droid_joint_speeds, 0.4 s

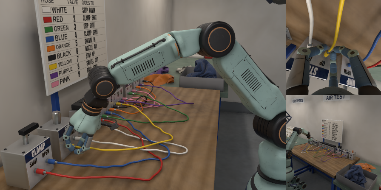R joints -27 22 81 -23 45 -51, 600 240 47, 42 0 -91, 0 100 0, 15, tips 0 -26 146, 9 5 146, -9 5 147. Torso joints 73. Base. Camera 173 887 461, 28 -91 -30, -96 -29 -1

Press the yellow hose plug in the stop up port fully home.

[0.01, -0.01, 0.01, 0.01, -0.01, -0.02, 0.92, 0.000, 0.013, 0.000, 0.000, 0.000, 0.000, 0.000, 0.000, 0.000, 0.000, 0.000, 0.000, 0.000]
